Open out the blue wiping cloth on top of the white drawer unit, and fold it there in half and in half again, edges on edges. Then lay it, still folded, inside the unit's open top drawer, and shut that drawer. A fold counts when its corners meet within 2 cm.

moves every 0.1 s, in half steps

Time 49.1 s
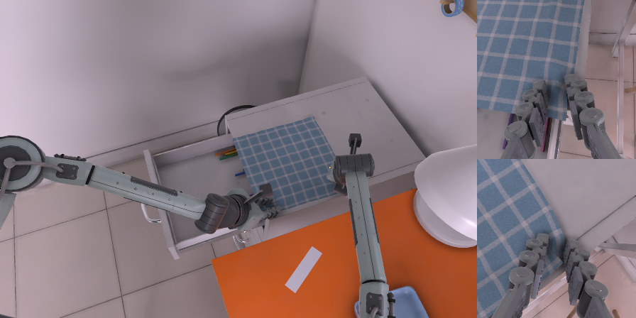C558 R567708361519592535588500452020e545645255 L518709344553574540560500420021e411623324

R502510498498500500490 L502510498496500502490
R502510500498500500490 L500510498496502500490
L500510498
R502510500498500500494 L502510498498500502491
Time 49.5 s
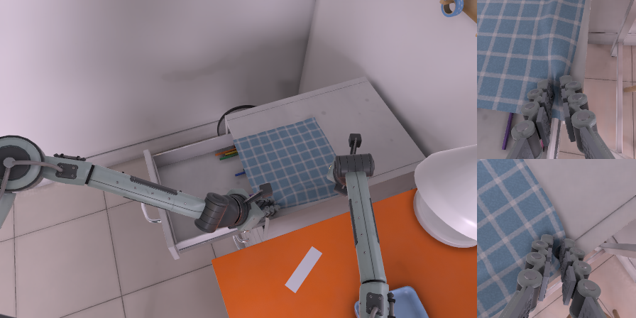C558 R567709361519592535588500453009e545645255 L519709344554575539559500419011e411623324

R502510498498500500495 L502508498498500502495
L500508498498500500495
L500508498498500500495
hold
R502508500
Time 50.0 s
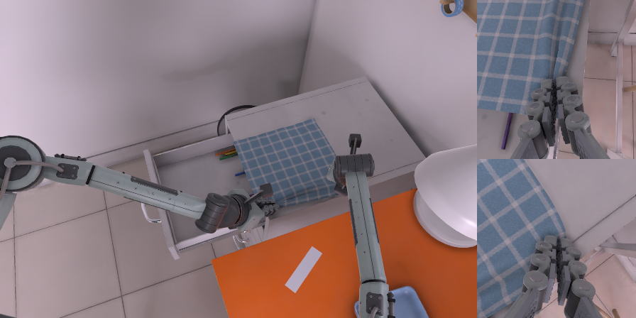C558 R567709360519592535588500453002e545645255 L519709344553575539559500420003e411623324

hold
hold
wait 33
R502502500502502498500 L500502502
R504476502514502492500 L502476506500500500500
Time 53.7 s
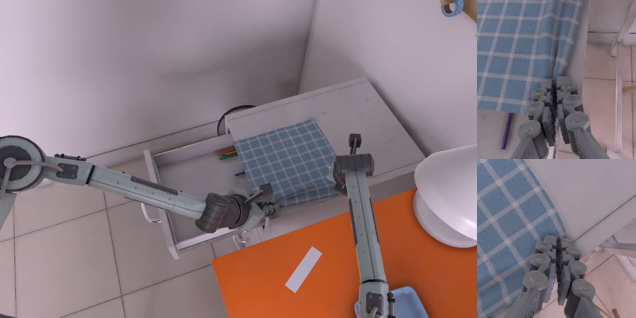C558 R567709360519592535588500452002e545645255 L519709344553575539559500419002e411623324

R504446506526500486500 L502444510502500498500
R502424506532498483500e533460447 L502424510504500496500e484458490
R498424506532500483500 L502424510504500496500e484458488
R500428506532500485500 L502426510502500496500e482464490
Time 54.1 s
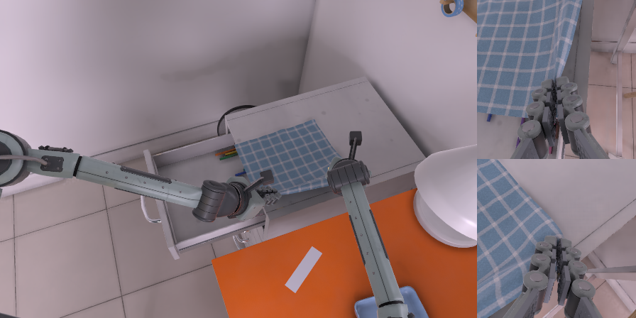C558 R567695362530579554588499452002e552638244 L519695346555573541559500419002e407616322

R502426508530500487500 L502424510502500496500
R504420510520506490500 L504420510
R504412512510510494500 L504414512502500498500
R506404512500514500500 L502404510
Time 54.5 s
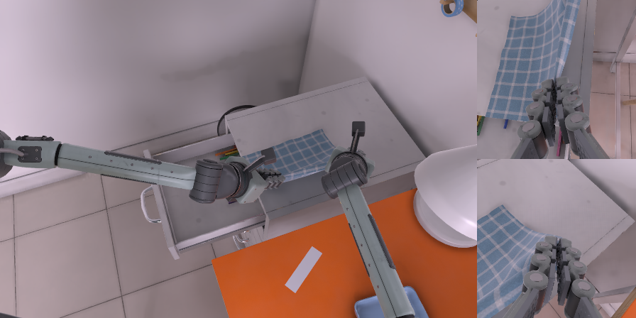C558 R568677364538566564586500449002e553632240 L520677348557571542559500419002e403609320

R508400512492520506500 L502398508e488466484
R508394514488522510500 L504396510e492466482
R508400516486522510500 L502402510
R504422524488518508500 L498424518
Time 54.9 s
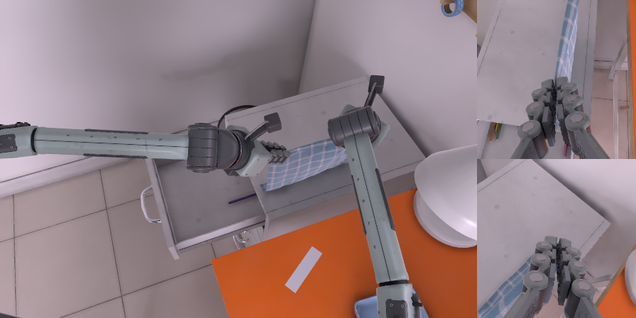C558 R569657366542573554578501438002e543622251 L521657350557571542559500419002e401603317

R495456534494510502500 L493454530
R489500546504502496500 L487500548
R483536558510496492500 L481536560
R479562568514490488500 L475562570
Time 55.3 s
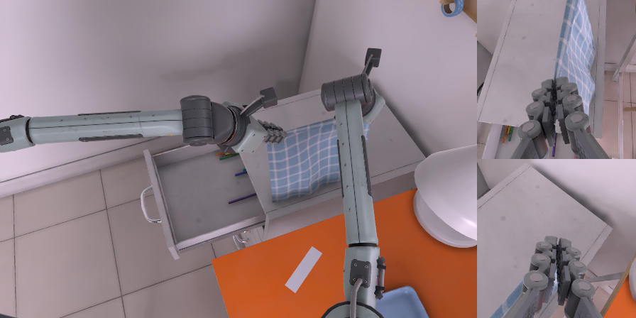C558 R567652376544574551575501434002e533623262 L518652359557571541559500419002e399606319

R475574570516488486500 L473574574
R473578570518486486500 L473578576
R473580572518486486500 L471580575
R473580572518486486500 L471580575
